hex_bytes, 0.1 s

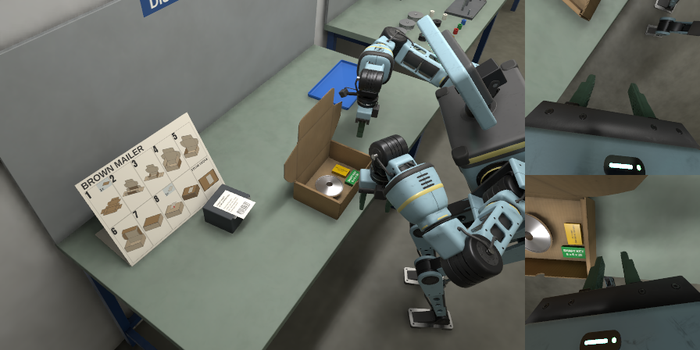R 334 969 1156, -1 100 0, 30 0 95, 30. L 300 911 758, 1 100 0, 99 -1 -15, 60. Base. Camera 1102, -1 72 70, 100 2 0

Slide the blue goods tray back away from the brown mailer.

79D94B7F87E77FD709B9D80080080080080080074F800800800
